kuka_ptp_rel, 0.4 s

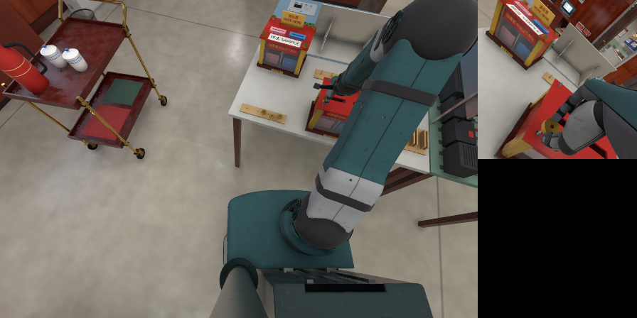R joints 22 35 114 -7 1, 580 -194 1035, 1 1 -100, 92 -40 1, 11, tips 15 29 124, 15 64 125, 7 45 63. Torso joints 788. Base. Head 0 66. Camera 0 173 1716, 41 0 -91, 0 -100 0

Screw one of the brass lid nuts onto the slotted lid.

PTP_REL {A1 0.03, A2 1.82, A3 0.04, A4 -2.00, A5 0.44}
GRIP(0.0)
